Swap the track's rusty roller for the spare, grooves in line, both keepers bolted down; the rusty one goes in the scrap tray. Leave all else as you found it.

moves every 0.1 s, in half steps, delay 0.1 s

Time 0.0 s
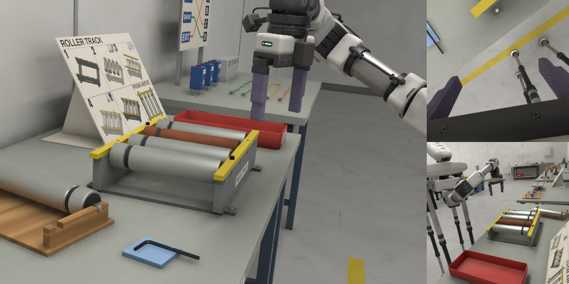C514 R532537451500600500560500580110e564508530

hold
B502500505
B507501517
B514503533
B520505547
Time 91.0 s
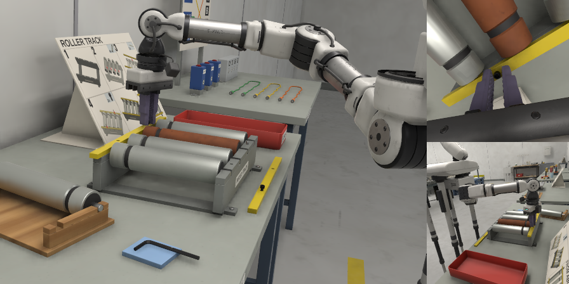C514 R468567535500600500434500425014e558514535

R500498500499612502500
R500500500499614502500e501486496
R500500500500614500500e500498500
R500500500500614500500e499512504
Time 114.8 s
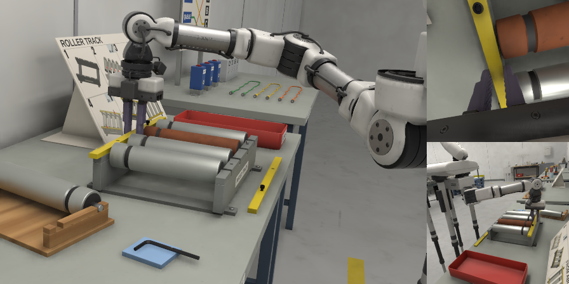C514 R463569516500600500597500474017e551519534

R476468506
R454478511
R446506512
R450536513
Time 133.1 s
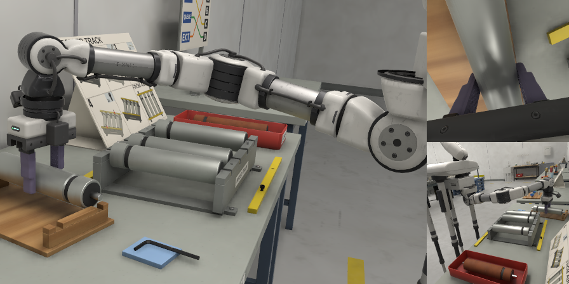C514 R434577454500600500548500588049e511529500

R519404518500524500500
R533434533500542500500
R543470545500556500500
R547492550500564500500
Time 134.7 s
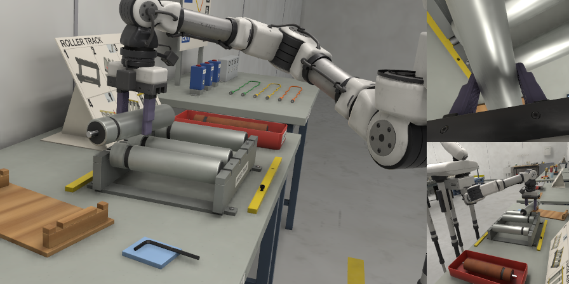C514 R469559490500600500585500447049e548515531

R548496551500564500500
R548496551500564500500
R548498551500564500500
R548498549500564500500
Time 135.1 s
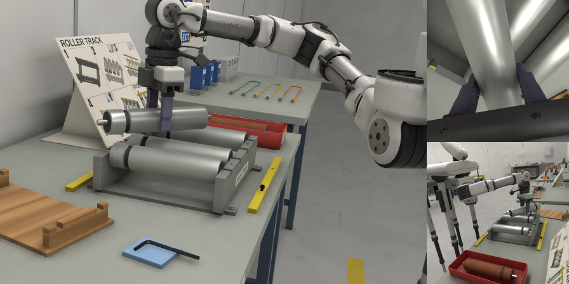C514 R479559501500600500550500414049e562513536

R550498550500564500500
R548498551500564500500
R545502549500562500500
R539514538500550500500
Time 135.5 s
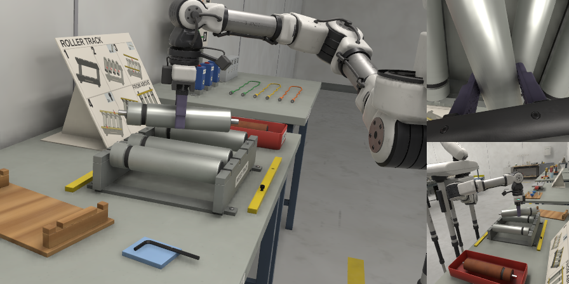C514 R489559512500600500504500400049e576510538

R528526529500536500500
R515528516500520500500
R506524505
R500514500
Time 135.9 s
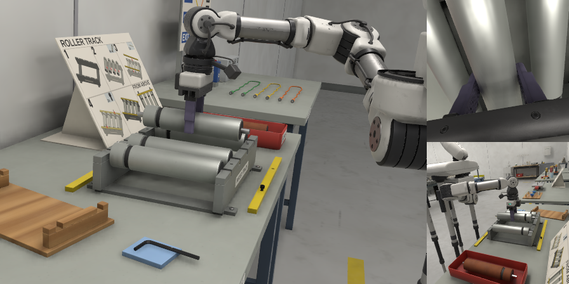C514 R496564518500600500476500403049e584510539

R500504500500500500500
hold
R500496500
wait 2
R500498500
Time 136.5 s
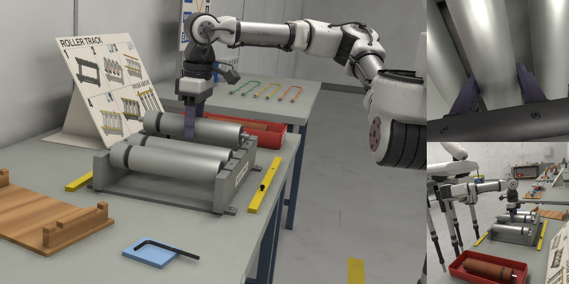C514 R496566518500600500475500403049e584511539

R497502500500502500500
R497506500
R500508500
R500508500
R500508500
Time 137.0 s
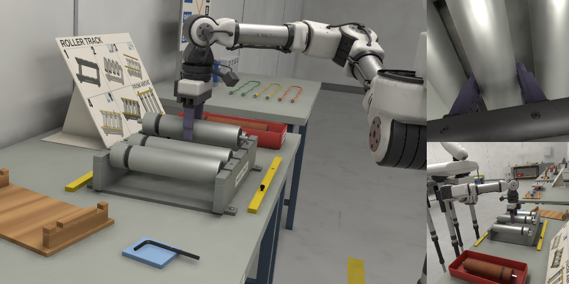C514 R495568518500600500475500403049e583511540

R500508500
R501508498
R500508500
R500510500
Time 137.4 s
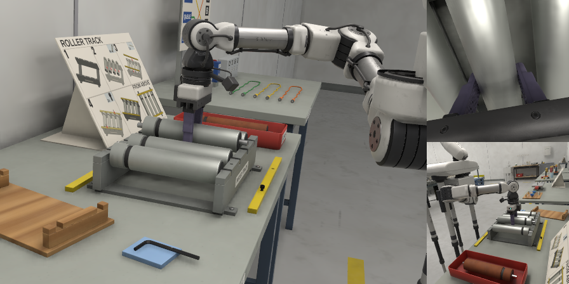C514 R495570518500600500475500403049e583512540

R500510500
R500510500
R500508500
R500508500
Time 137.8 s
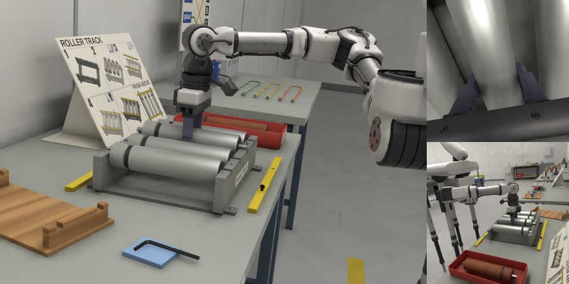C514 R495573518500600500475500403049e583513540

R500510500
R501510498
R501508498
R500508500
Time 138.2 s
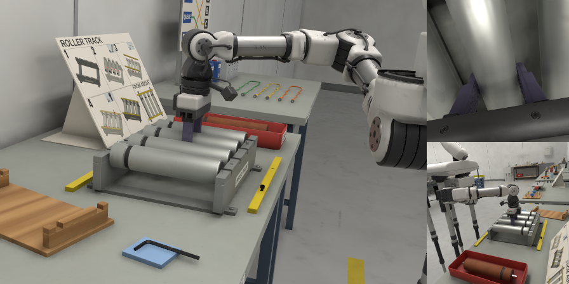C514 R495575518500600500475500403049e583515541

R500510500
R500498500
hold
hold
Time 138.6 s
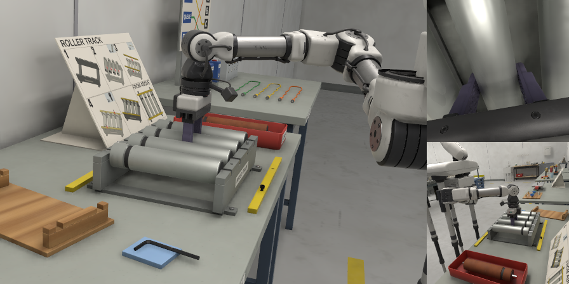C514 R495576518500600500475500403049e583515541

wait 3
R500500500500500500514
R500500500500500500509
hold
hold
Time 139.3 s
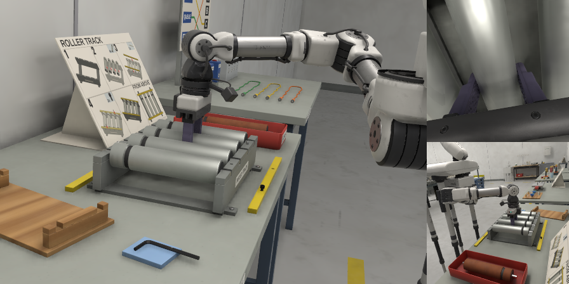C514 R495576518500600500475500403049e583515541

hold
hold
hold
hold
R500488500
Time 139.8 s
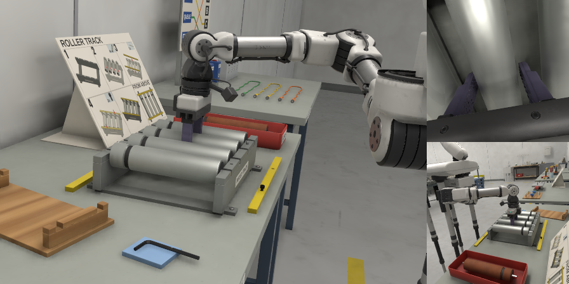C514 R495576518500600500475500403058e583515541

R500468500
R496446499500498500500
R490430497500492500500
R465432489500470500500
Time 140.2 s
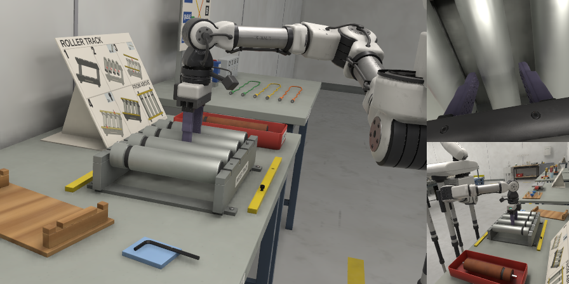C514 R495567518500600500476500403058e583512540

R430450477500438500500
R407470468500414500500
R398486466500404500500
R399492467502406501500
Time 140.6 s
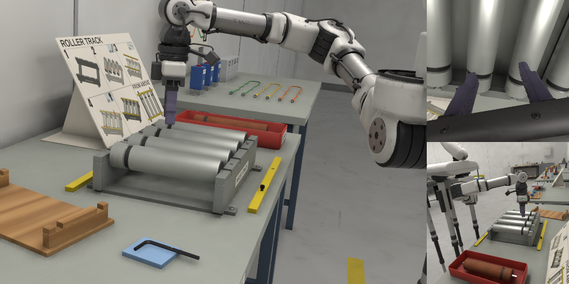C514 R479558513500600500524500403058e569511537

R404494468502412501500
R414494472503422500500
R424496475503430500500
R434496478502440501500
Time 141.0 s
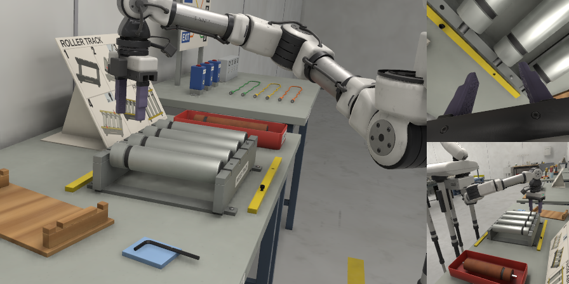C514 R460556507500600500576500435058e548514531

R443496483500448500500
R453496487500458500500
R463498487502466501500
R477500493502478501500
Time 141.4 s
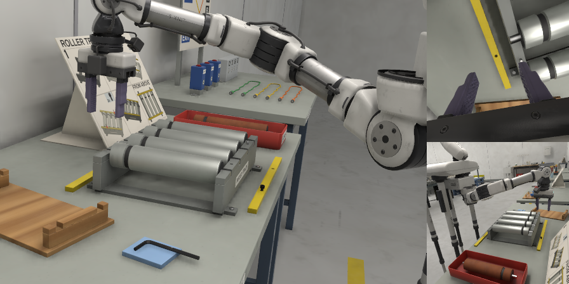C514 R449555503501600500594499467058e535516523

R490500497
R497500500499498502500
hold
hold
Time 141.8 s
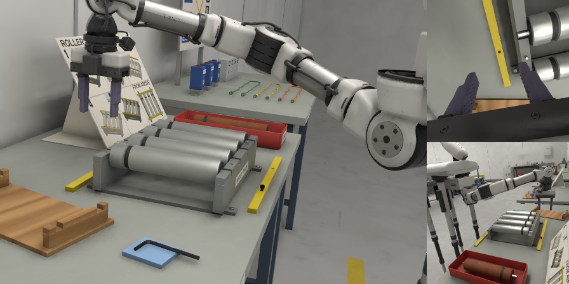C514 R446555503500600500596500474058e533516521

R504506511500500500468
R508514525
R512524542
R515530550
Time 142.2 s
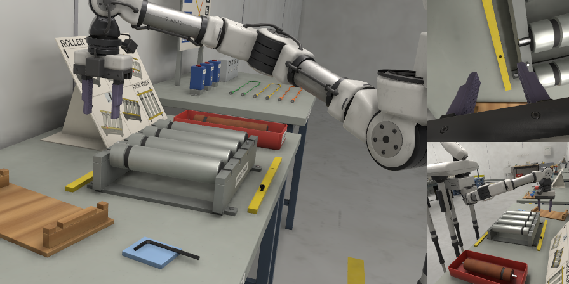C514 R447557506500600500596500474047e534517523

R516542558
R516554558
R512564542
R506572521
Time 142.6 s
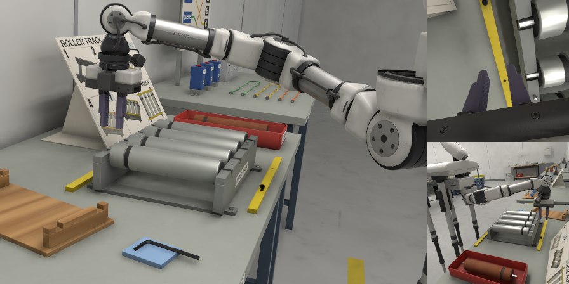C514 R451567518500600500596500474026e539522528

R500570506
R500562503
R502550501
R500542500
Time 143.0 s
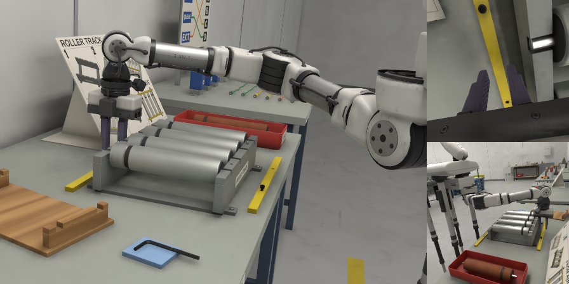C514 R451581519500600500596500474026e541529531

R500532500
R500524500
R500512500
hold
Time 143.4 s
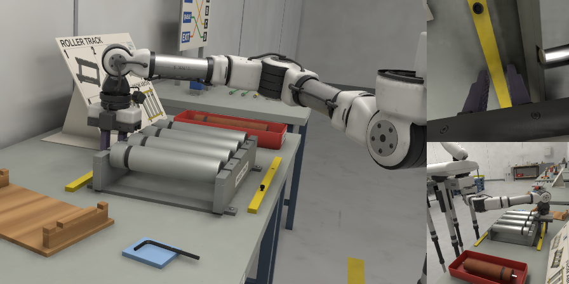C514 R451588519500600500596500474026e541532531

hold
R500500500500500500474
hold
hold
hold
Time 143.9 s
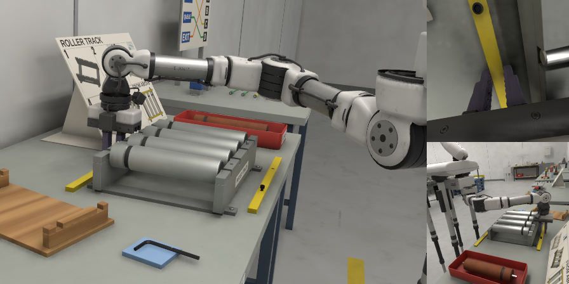C514 R451588519500600500596500474018e541533531

R500496500
R500482500501500498500
R498462499
R498440499
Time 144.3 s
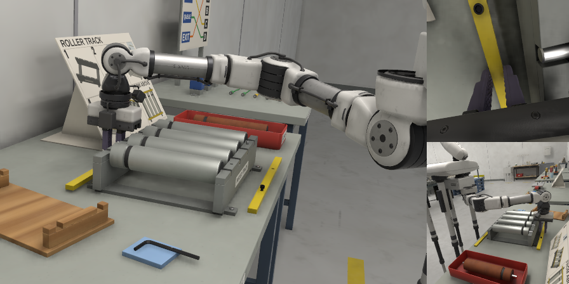C514 R451586519500600500596500474017e541532531

R500424500
R500412500
R504412498
R525436492
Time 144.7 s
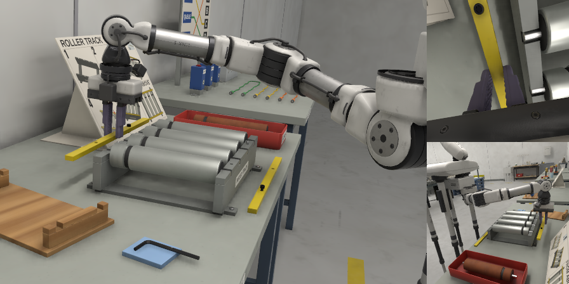C514 R451569519500600500596500474017e540524529

R544464488
R552488489
R546500489498498499500
R529512493
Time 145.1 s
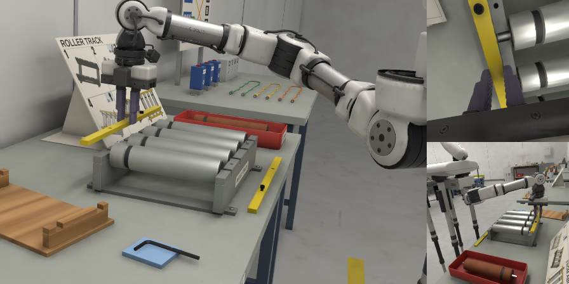C514 R460563517500600501596500474017e546519532

R514518496
R504512498
hold
hold
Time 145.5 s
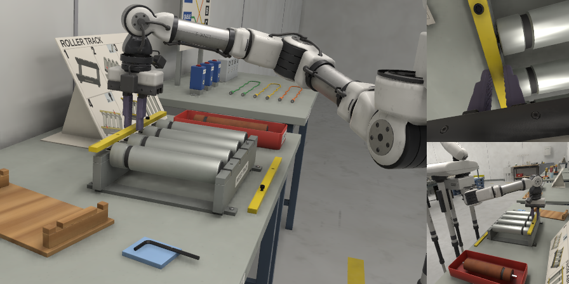C514 R463565516500600500597500474017e550521534

R500500500
hold
R500502503
R500502503
R500504500
R500506500
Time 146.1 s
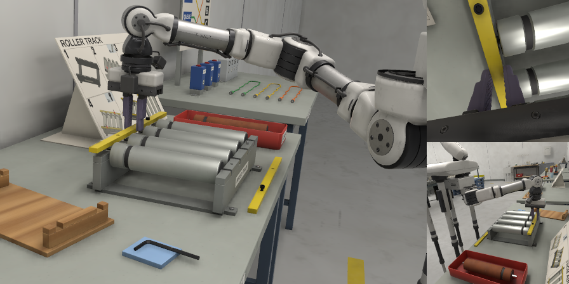C514 R463566517500600500597500474017e550521534

R500506500
R500506500
R500506500
R500508500
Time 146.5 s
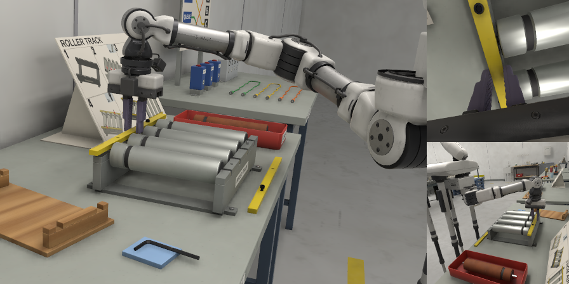C514 R463567516500600500597500475017e550522534

R500508500
R500508500
R499506502
R500500500
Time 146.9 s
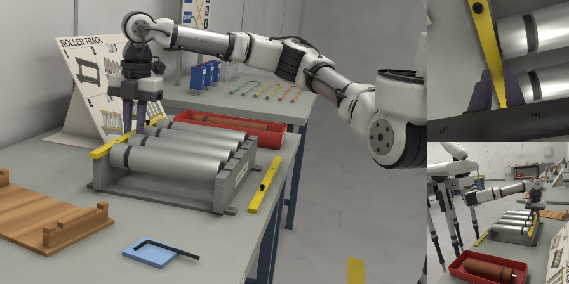C514 R463569516500600500597500475017e550522534

hold
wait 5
R502500501500502500500
hold
R502500501500504500500
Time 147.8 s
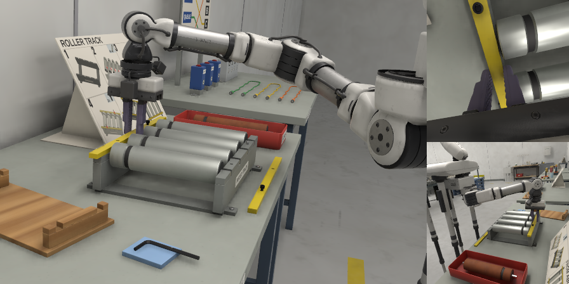C514 R463569516500600500597500474017e550522534

hold
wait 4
R503500500500504500500
hold
hold
